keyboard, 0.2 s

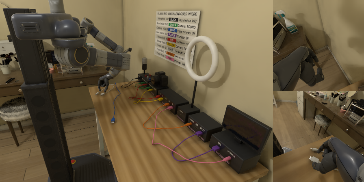R -255 527 1137, -18 93 -32, -87 0 49, 19, tips 15 23 124, 15 71 125, 6 44 74, -10 40 66, -21 39 60. L -110 465 1475, 30 95 12, 38 0 -93, 9, tips 17 -30 107, 17 -65 108, 7 -43 74, -10 -40 66, -21 -39 60. Base. Camera 567, 0 43 91, 100 0 0

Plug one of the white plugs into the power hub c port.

R> f3 x1
